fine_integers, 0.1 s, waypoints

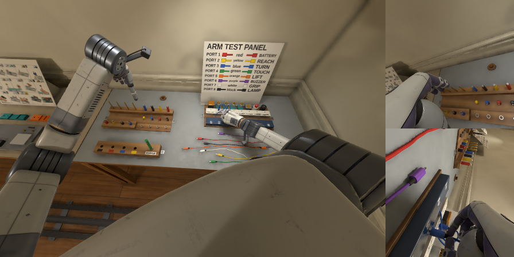R 479 -475 70, 72 -49 -50, 58 81 5, 0, tips 17 37 106, 19 52 108, 7 44 67, -9 40 60, -21 40 54. L 624 -12 356, 0 0 -100, -100 0 0, 96, tips 15 12 123, 21 -106 124, 4 -106 125, -13 -107 122, -28 -104 102. Base. Camera 111 -31 741, 48 -25 -84, -46 -89 0
47854,-47487,7047,6696,19983,-3263,0,1662,3677,10594,1887,5230,10821,680,4388,6744,-942,3976,5973,-2086,3967,5388,62426,-1225,35602,22216,-22212,17,9600,1505,1197,12309,2111,-10564,12424,402,-10617,12531,-1256,-10692,12153,-2815,-10435,10223,0,0,0

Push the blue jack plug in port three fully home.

47792,-47583,6049,6710,20023,-3289,0,1820,4529,10191,2081,4379,10318,679,4389,6445,-954,3988,5941,-2066,3972,5259,62486,-1310,35558,22215,-22212,0,9600,1504,1197,12309,2111,-10564,12424,402,-10617,12530,-1256,-10692,12153,-2815,-10435,10223,2,-10,4
